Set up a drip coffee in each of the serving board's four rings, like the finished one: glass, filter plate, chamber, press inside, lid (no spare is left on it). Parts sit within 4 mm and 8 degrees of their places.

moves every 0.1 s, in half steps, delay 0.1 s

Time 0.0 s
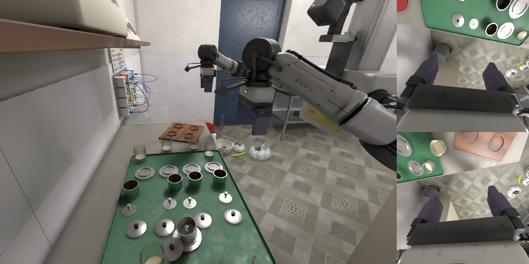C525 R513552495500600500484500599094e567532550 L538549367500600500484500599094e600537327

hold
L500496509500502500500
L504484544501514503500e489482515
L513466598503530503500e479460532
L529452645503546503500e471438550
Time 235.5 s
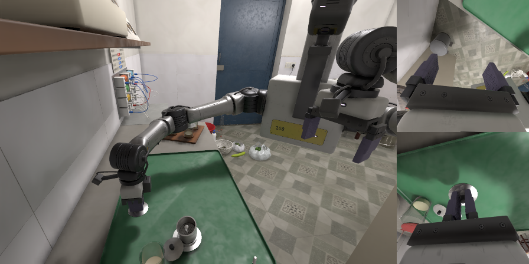C525 R456611354500600500484500599012e477570433 L572546333500600500454500589094e648525317

R523462596
R525464606
R524468607
R523470605
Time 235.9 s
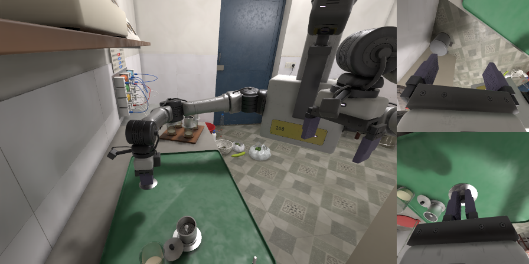C525 R461602374499600499484500599012e471567454 L572546333500600500454500589094e648525317

R524474603
R523476605
R523478609
R522476611
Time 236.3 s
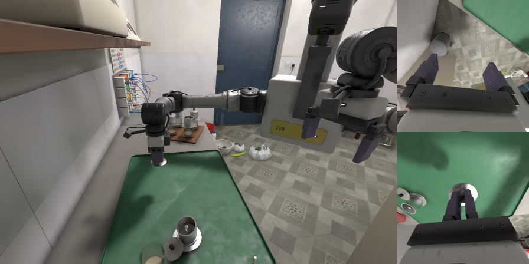C525 R466596397499600500484500599012e471564477 L572546333500600500454500589094e648525317

R523476609
R525476606
R525480606
R522482607
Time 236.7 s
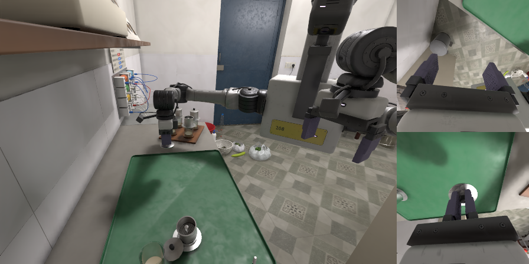C525 R471591420500600500484500599012e477558501 L572546333500600500454500589094e648525317

R521482608
R524480607e572472603
R524482607
R525484606
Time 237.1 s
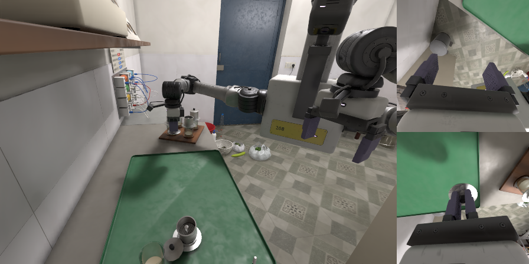C525 R475587444500600500484500599012e490551523 L572546333500600500454500589094e648525317

R525486606
R524486607
R524486607e609490571
R525486606e607502559
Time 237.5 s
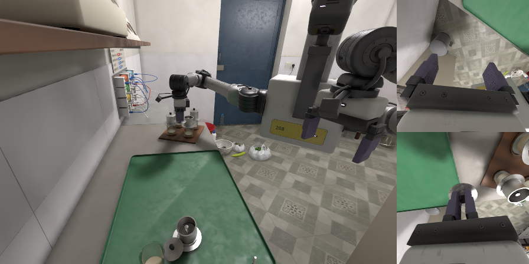C525 R480584467500600500484500599012e511546543 L572546333500600500454500589094e648525317

R527490606
R525494606
R523502596
R519508581
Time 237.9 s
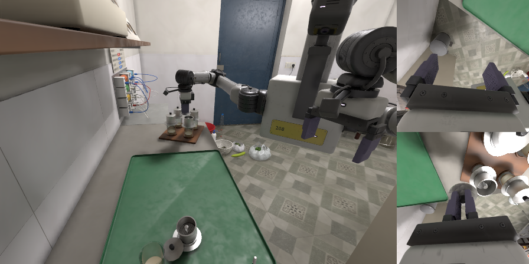C525 R486581491500600500484500599012e535546554 L572546333500600500454500589094e648525317

R512516551e550516511
R506520527
R501516512
R500510504
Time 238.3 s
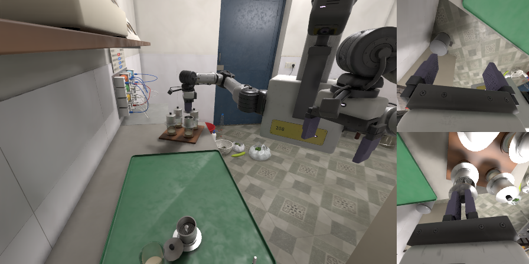C525 R488585503500600500484500599012e548549558 L572546333500600500454500589094e648525317

R500506500
hold
hold
hold
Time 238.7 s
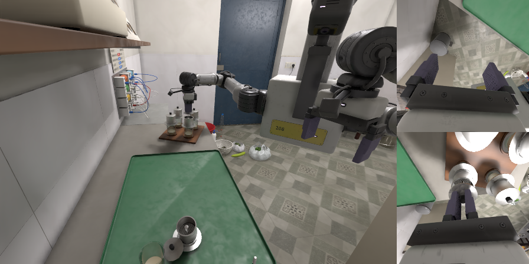C525 R489586504500600500484500599012e548549558 L572546333500600500454500589094e648525317

hold
R500502500
R500506500
R502510501
R502512501
R502512501
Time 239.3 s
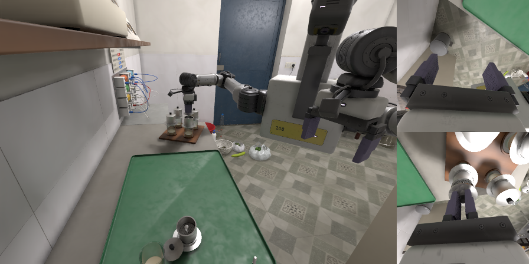C525 R489587504500600500484500599012e549550558 L572546333500600500454500589094e648525317

R500510500
R500510500
R500510500
R500510500
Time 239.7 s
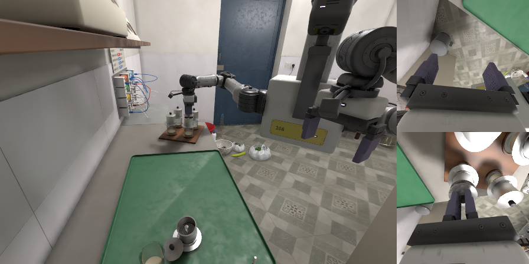C525 R489590504500600500484500599012e549550558 L572546333500600500454500589094e648525317

R500512500
R500512500
R500510500
R500508500
